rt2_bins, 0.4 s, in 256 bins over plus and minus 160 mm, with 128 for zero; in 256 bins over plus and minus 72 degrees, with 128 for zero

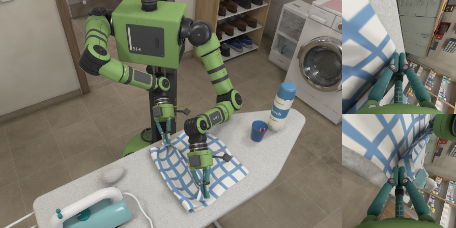R 420 162 908, 75 31 -58, 27 65 71, 4. L 608 339 909, 75 32 -58, 27 65 71, 3. Camera 1092 338 1757, -69 -17 -71, -23 97 0

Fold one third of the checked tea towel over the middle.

0 130 127 129 111 112 129 255 129 127 129 111 112 129 253
